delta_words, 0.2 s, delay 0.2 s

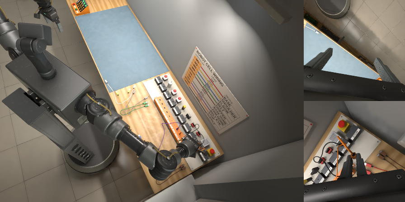R 422 1177 236, 45 89 3, -22 15 -96, 11. L -548 917 981, 0 100 0, -81 0 59, 110. Base. Camera 1360, 10 89 44, 99 -11 0

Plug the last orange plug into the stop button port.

R right 102 down 8 near 7 tipnear 11 ccw 4 tipright 13 close 11 L away 1 tipaway 0 B500500500
